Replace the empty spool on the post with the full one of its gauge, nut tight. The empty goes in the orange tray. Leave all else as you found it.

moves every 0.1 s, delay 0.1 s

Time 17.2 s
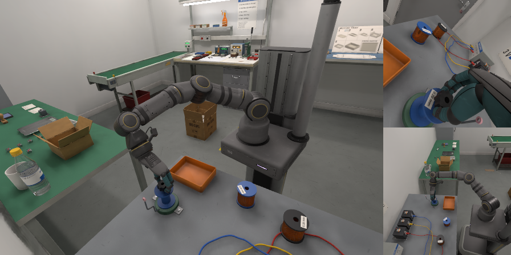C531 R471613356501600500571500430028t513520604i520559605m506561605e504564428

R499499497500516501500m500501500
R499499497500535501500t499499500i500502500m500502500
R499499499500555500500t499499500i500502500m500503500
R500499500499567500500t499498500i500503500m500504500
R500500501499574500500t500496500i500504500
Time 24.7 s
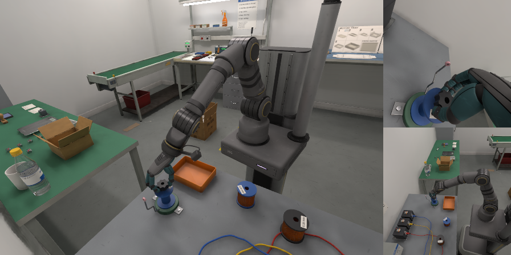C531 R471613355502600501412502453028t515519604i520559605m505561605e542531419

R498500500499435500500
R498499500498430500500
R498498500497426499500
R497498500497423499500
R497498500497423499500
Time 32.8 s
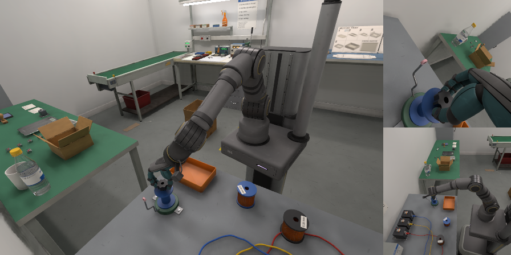C531 R471612355501600500402501521029t514519604i520559604m505561604e544535407

R500500501500432500500t500519495
R500500500500434500500
R499500500500438501500i499492498
R499500500499440501500
R499501500499439501500
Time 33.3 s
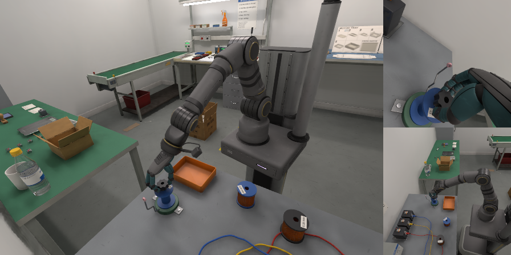C531 R471612355502600501416502446028t513519604i520559605m505561605e542530418

R498500500499435500500
R498499499498431500500e439533543
R498498499497428499500
R498498499497426499500
R498499499497426499500
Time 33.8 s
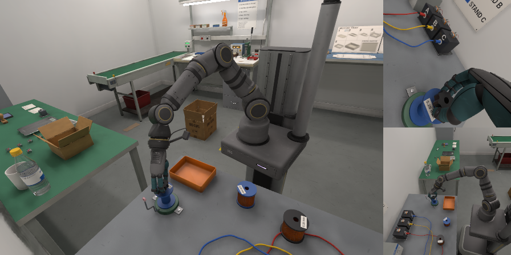C531 R471612355500600502488502401028t513518604i520559605m505560605e524538433

R498499499498430499500t499520495
R499499500499436499500
R499500500499452499500
R500500500499470499500t497520494
hold
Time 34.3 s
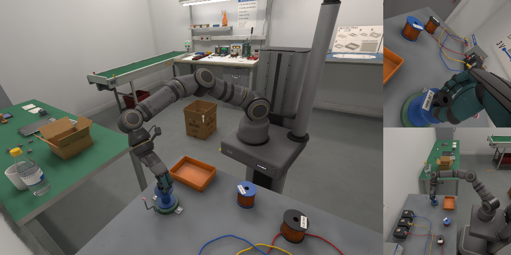C531 R471612355500600500566500425028t515519604i520559605m505560605e507558428

R500500499
R500500499500498500500
hold
R500500500500500500500t497519495
hold
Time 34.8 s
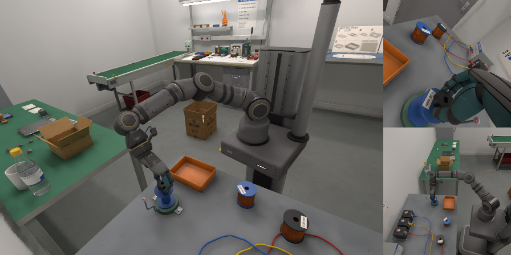C531 R471612355500600500571500430028t513519604i520559605m505560605e506561425

hold
hold
hold
R499500498500499500500t499510498i499496499m500496499
R499500498500501500500t501500500i500499500m500499500
R499500498500515500500t500499500i500501500m500501500
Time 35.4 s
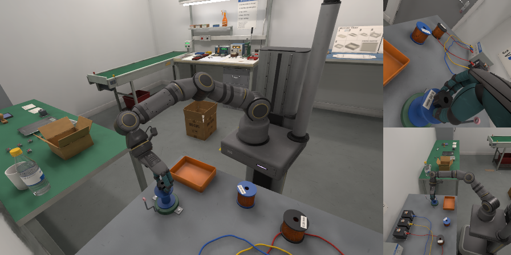C531 R471612355500600500571500430029t512518604i520559605m505560605e506561425

R499499498500533500500t500499500i500502500m500502500
R499499499500551500500t499499500i500503500m500503500
R500499500500563500500t499498500i500503500m500504500
R501500501500569500500t500496500i500504500m500504500
R500501501500572500500t501497500
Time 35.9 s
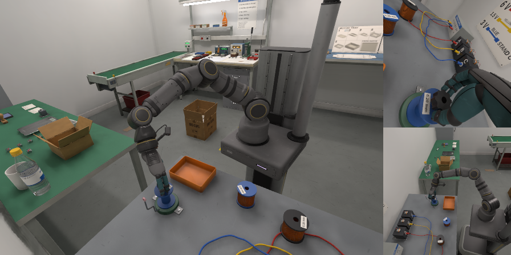C531 R471612354500600501527501404037t511514605i520563605m505564605e511551433

R500502501500573500500t502498500
R499501502500573501500t501500500i500501500m501501500
R499499501499569502500
R499496501498564502500i500501500
R499494499498561502500
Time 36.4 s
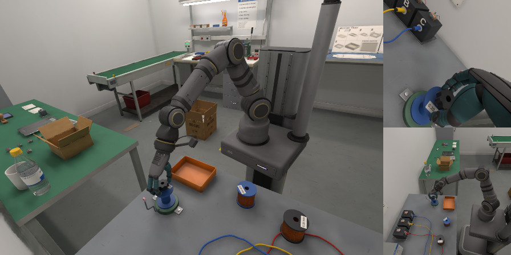C531 R471614355502600502437503422041t513512605i520565605m506566605e533533427

R498494499499561502500
R498495499500563502500
R497495500501567503500
R497496500501569503500
R498497500501566503500
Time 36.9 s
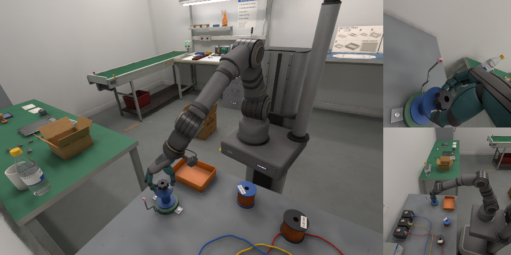C531 R471613355503600499400503494041t513512605i520566605m506566605e545532413

R499498500502557503500t500504500i500496500m500496500
R501499500502539502500t500510500i500491500m500491500
R501499500502517501500t500502500i500499500m500499500
R500499500501489500500t501507499i499499500m500499500
R499500500500465500500t502513497i499497499m499497498
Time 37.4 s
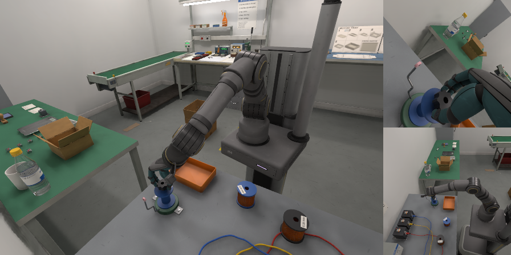C531 R471612355500600500414500551033t512516605i520561605m506562605e544539400

R499500500500446500500t502519495i499492499m499493498
R499499501500436500500
R500499501500433500500t500520494i499491498m500491498
R500499501500434500500
R499500501499437500500
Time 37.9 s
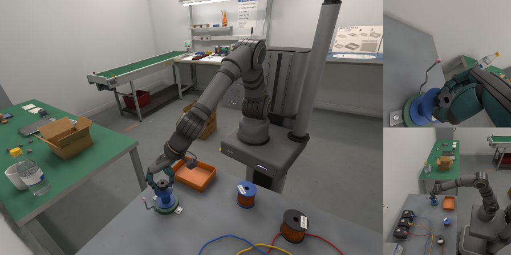C531 R471612355501600500402502482028t515519604i520560605m505561604e546532411

R498500501499440501500t499519495
R498500500499440501500e461506541
R498500500499436501500
R498499499499432500500
R498498499498428499500
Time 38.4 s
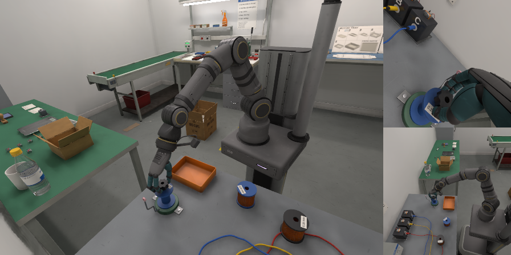C531 R471612355501600503446503416028t514519604i520560605m505561605e535532425

R498498499497427499500
R498498499497426499500
R498499499497428499500
R498499499498433499500t498520495i499493499
R499499500499444499500
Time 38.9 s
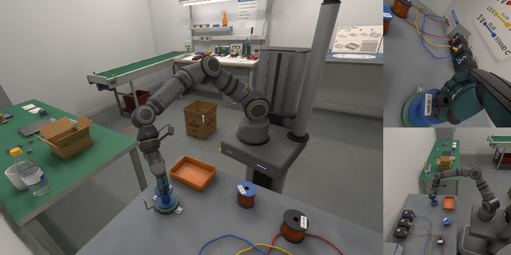C531 R471612355500600501538501407028t515518604i520559605m505559605e514548433

R499500499499462500500t496521494m501493498
R500500499499485500500t498512497i499495499m500496499
R500500499499513500500t500502500i500499500m500499500
R500499498500537500500t500499500i500501500m499500500
R499499498500555500500t500498500m500501500
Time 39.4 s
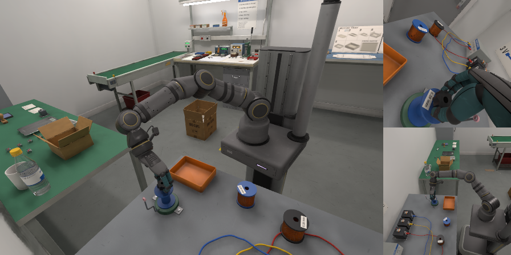C531 R471612355500600500564500423030t515517605i520560605m505560605e507559426

R499500499500565500500t500499500i500502500m500502500
R500500500499570500500t501499500i500503500m500503500
R500501502500573500500t500497500i500504500m500504500
R500501502500573500500i500504500m500504500
R499501502500572501500t499499500
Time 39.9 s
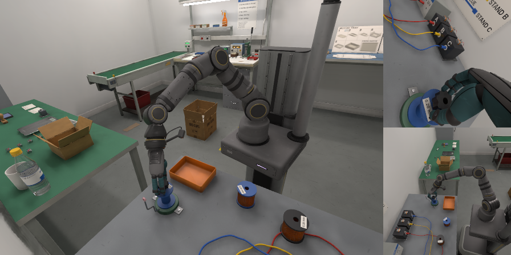C531 R471612355501600502483502401038t514513605i520564605m505564605e521540434

R499498501499567501500m501502500
R499495500498563502500
R499494499498561502500t499501500
R498494499499562503500
R498495499500565503500
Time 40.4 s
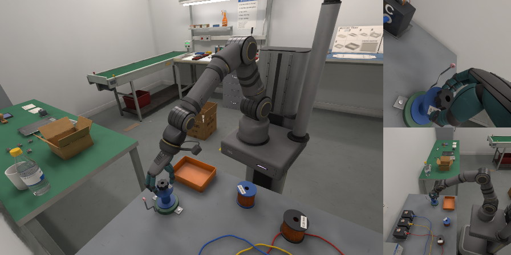C531 R471613355503600501414503450041t513512605i520566605m506566605e541531420

R497496500501568503500
R497496500501568503500
R498497500501564503500e494525460
R500498500501552502500t500506500i500494500m500495500
R501499500501534501500t500511500i500489500m500489500
